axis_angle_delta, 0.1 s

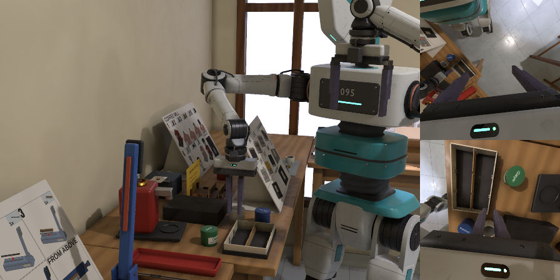R 427 -210 875, 1 0 -100, 50 -87 0, 21. L 345 142 1232, 0 0 -100, 0 100 0, 128. Base. Camera 1550 780 1457, -69 -68 -23, -70 71 1

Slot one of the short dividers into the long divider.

right position: -1.6 -5.1 0.5; rotation: -0.86 0.42 -0.29 0.2; gripper: 1.8
left position: 0.0 0.0 0.0; rotation: 0.87 -0.49 0.09 0.1
